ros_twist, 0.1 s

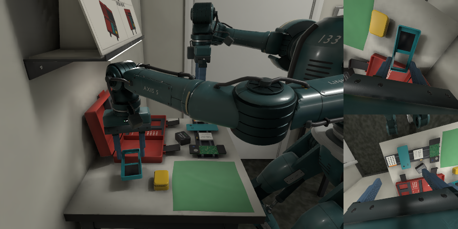R 401 -115 180, 0 0 -100, 0 100 0, 110. L 602 124 52, 1 0 -100, 98 21 1, 49. Base. Camera 479 592 378, 2 -91 -42, -100 -2 -1

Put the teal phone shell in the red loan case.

right_twist: {linear: {x: 0.000, y: 0.000, z: 0.000}, angular: {x: 0.00, y: 0.00, z: 0.00}}
right_gripper: {position: 0.110}
left_twist: {linear: {x: -0.042, y: -0.049, z: 0.004}, angular: {x: 0.02, y: 0.02, z: -0.63}}
left_gripper: {position: 0.044}
cmd_vel: {linear: {x: 0.000, y: 0.000}, angular: {z: 0.00}}
